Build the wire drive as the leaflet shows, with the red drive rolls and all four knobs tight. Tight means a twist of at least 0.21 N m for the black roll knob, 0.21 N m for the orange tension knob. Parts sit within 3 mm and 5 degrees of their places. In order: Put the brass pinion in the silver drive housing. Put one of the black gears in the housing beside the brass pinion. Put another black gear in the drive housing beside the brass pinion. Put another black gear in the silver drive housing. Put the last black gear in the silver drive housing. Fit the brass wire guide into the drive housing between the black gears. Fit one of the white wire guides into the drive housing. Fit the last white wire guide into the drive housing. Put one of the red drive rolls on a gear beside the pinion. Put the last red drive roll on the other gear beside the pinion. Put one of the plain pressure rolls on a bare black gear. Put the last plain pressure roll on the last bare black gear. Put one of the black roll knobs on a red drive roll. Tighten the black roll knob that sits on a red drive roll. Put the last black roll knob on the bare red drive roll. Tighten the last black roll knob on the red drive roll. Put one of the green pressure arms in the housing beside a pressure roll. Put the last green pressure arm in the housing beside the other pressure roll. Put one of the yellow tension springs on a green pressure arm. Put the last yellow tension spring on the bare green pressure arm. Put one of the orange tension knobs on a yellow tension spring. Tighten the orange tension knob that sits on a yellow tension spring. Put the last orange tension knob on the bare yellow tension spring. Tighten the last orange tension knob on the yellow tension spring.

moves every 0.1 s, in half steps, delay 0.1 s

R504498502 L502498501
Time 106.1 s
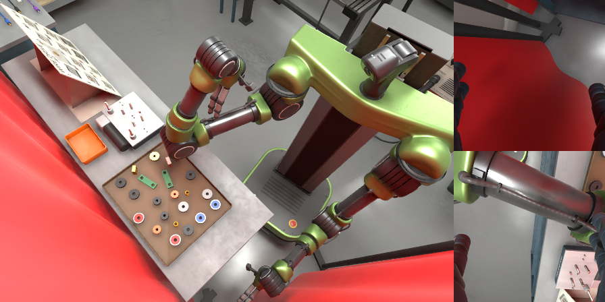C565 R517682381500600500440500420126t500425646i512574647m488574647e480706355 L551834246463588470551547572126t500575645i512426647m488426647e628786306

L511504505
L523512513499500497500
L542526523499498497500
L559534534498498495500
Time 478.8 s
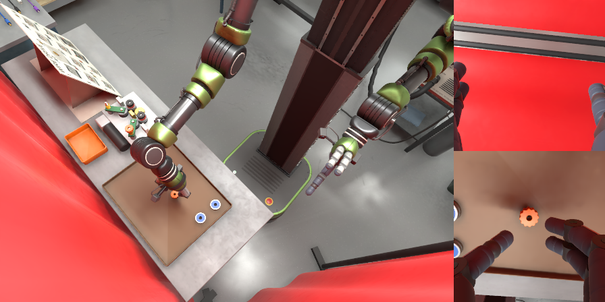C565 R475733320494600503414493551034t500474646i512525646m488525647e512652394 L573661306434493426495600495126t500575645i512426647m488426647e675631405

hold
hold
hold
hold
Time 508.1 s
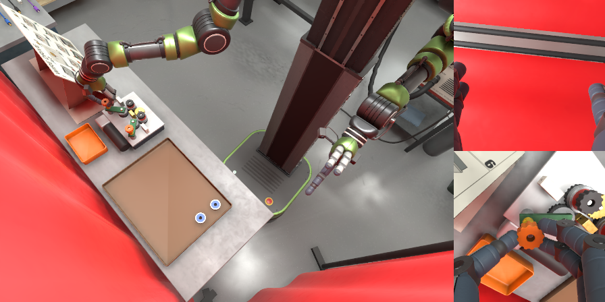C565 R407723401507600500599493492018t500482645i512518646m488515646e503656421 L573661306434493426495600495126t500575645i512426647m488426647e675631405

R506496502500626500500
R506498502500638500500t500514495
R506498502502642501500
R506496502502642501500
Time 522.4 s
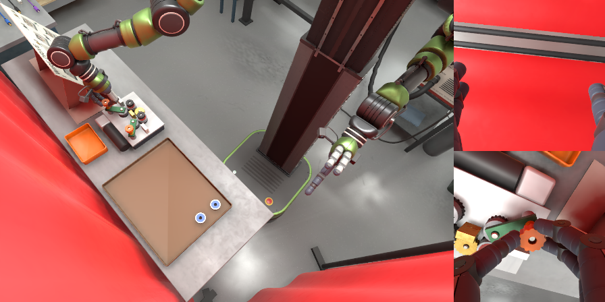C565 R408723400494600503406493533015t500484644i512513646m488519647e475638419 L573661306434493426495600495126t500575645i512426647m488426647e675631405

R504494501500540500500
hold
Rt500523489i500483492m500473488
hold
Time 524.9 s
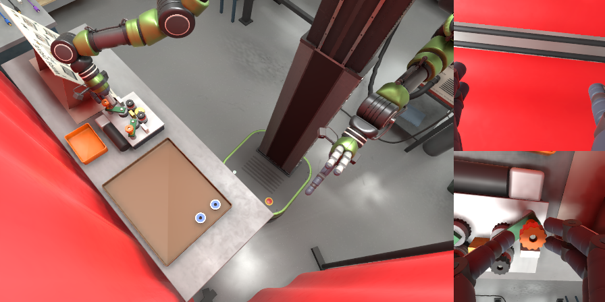C565 R408723400494600504418493557031t500475645i512524646m488523647e478641421 L573661306434493426495600495126t500575645i512426647m488426647e675631405

Rt500504500i500495500
Rm500494500
R502498501t500504500i500495500m500501500
Rt500504500i500495500m500501500
Ri500501500
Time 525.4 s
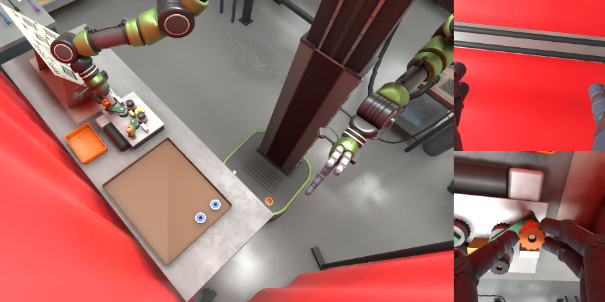C565 R407723400494600504418493557023t500480645i512519647m488520647e478641421 L573661306434493426495600495126t500575645i512426647m488426647e675631405

Rt500503499i500497499m500496499
Rt500511496i500490496m500489497
Rt500518492i500483494m500483495
Rm500485495
R504498501500504500500m500485495
R504498501500516500500
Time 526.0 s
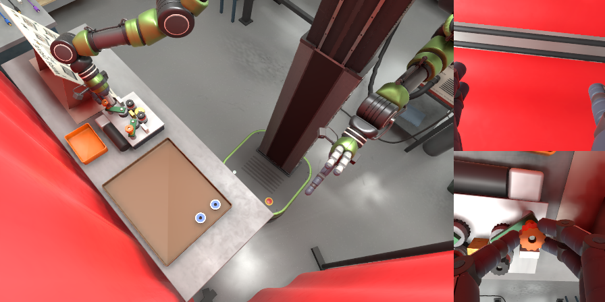C565 R407723400494600504418493557018t500483644i512517646m488518646e478641421 L573661306434493426495600495126t500575645i512426647m488426647e675631405

R504498501500532500500
R504496501500546500500t500518492i500484494m500484494
R504496499500554500500t500520491i500483493m500482493
R504498499500554500500t500522489i500482492m500479491
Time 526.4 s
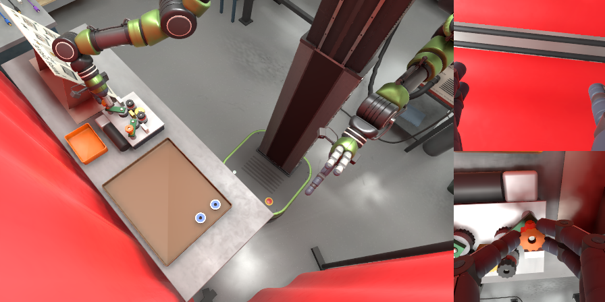C565 R407723400495600505433493574017t500484644i512515646m488519646e481643422 L573661306434493426495600495126t500575645i512426647m488426647e675631405

R506498500500548500500t500523489i500482492m500477491
R508498501500534500500i500483493
Ri500484493m500476490
hold
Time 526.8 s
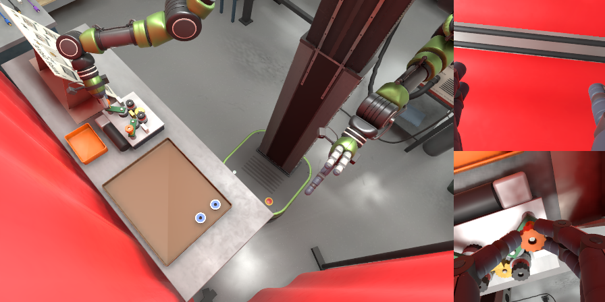C565 R407723400496600506451493587015t500484643i512513645m488520647e484645423 L573661306434493426495600495126t500575645i512426647m488426647e675631405

hold
Rt500517493i500488496m500481493
Rt500506498i500496499m500493498
Rt500499500i500501500m500501500
Rt500498500i500502500m500502500
R508498503t500497500i500503500m500503500
Rt500497500i500502499m500503500
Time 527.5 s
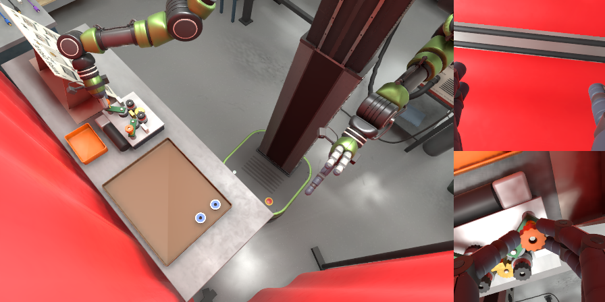C565 R407723400496600506451493587021t500482644i512517646m488523647e484646423 L573661306434493426495600495126t500575645i512426647m488426647e675631405

R506498502i500502499m500502500
Rt500499500i500501499
hold
hold
R504482501t500491501i500511500m500507500
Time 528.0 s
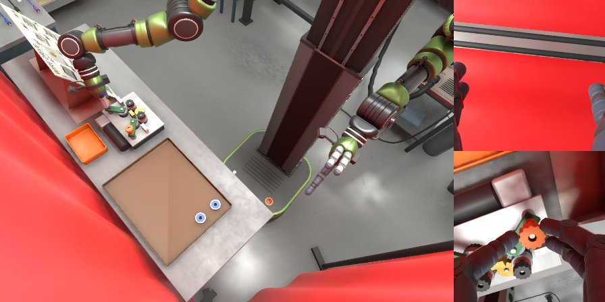C565 R407723400497600506452493587025t500480644i512520646m488525647e484646423 L573661306434493426495600495126t500575645i512426647m488426647e675631405

R506464500t500483501i500522500m500513499
R517440500498510499500t500483501i500522500
R533426502496520499500i500511501
R552416504494530498500i500502501
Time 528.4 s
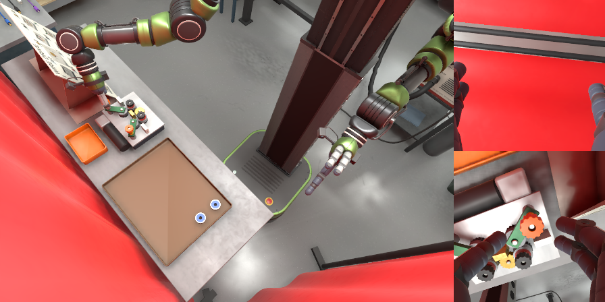C565 R410715400497600506456494590058t500463645i512540646m488537646e489649424 L573661306434493426495600495126t500575645i512426647m488426647e675631405

R563414504492534497500t500498500
R567414503492536497500
R564422504492536497500i500499500
R550448503494530498500
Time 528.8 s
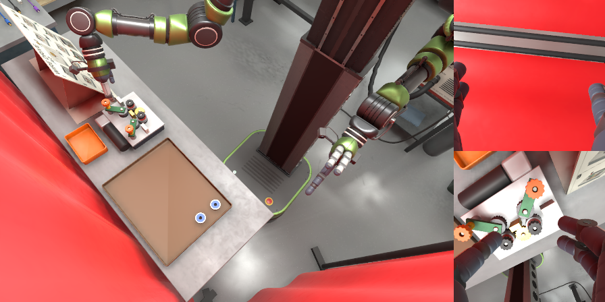C565 R420701401499600502475498597059t500462645i512538647m488538646e501656427 L573661306434493426495600495126t500575645i512426647m488426647e675631405

R535476502497520497500
R519496501499510497500
R509500499
hold
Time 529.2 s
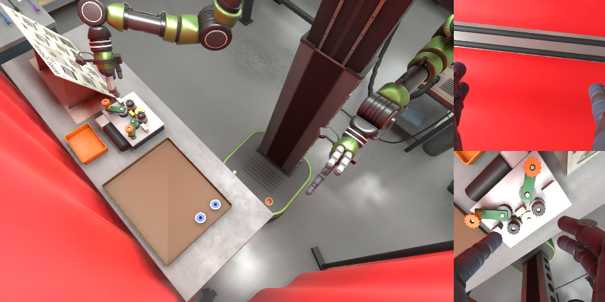C565 R424698401500600500484500599059t500462645i512538647m488538646e506658427 L573661306434493426495600495126t500575645i512426647m488426647e675631405

hold
hold
hold
hold
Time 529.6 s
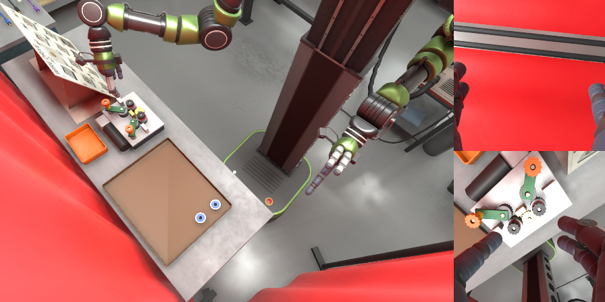C565 R424698401500600500484500599059t500462645i512538647m488538646e506658427 L573661306434493426495600495126t500575645i512426647m488426647e675631405

hold
hold
hold
hold
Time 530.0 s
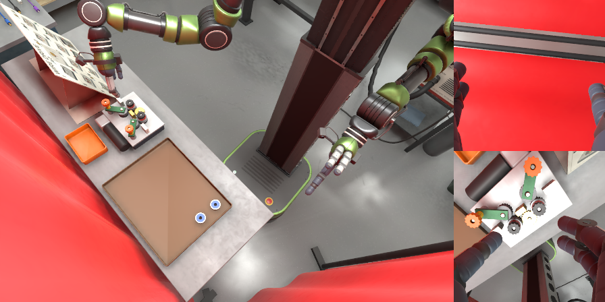C565 R424698401500600500484500599059t500462645i512538647m488538646e506658427 L573661306434493426495600495126t500575645i512426647m488426647e675631405

done
